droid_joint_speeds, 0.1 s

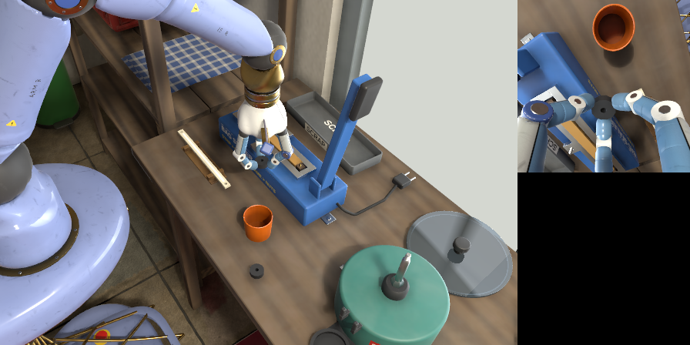R joints 41 28 36 110 -20 48 -114, 480 -85 924, 1 1 -100, -50 87 1, 23, tips 0 -20 146, 17 9 145, -16 10 146. Torso joints 518. Base. Camera 112 -604 1562, 39 56 -73, 82 -57 0

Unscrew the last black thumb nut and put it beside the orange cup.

[0.13, -0.21, -0.57, 0.14, 0.35, -0.13, 1.31, 0.94, 0.000, 0.000, 0.000, 0.000, 0.000, 0.000, 0.000, 0.000, 0.000, 0.000, 0.000, 0.000, 0.00]
